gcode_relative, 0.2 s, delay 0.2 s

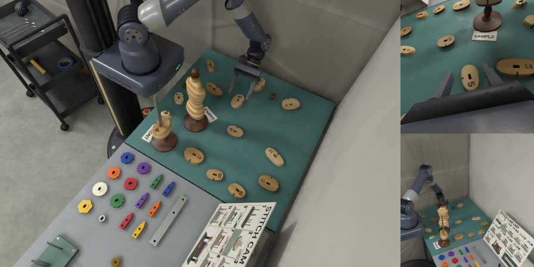R 446 155 51, 5 -71 -71, -100 -7 0, 69. Base. Camera 727 -592 986, -28 44 -85, 84 55 1

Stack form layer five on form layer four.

G91 G1 X0.4 Y-2.7 Z-16.0 A-0.1 B0.0 C-0.5 S68.6
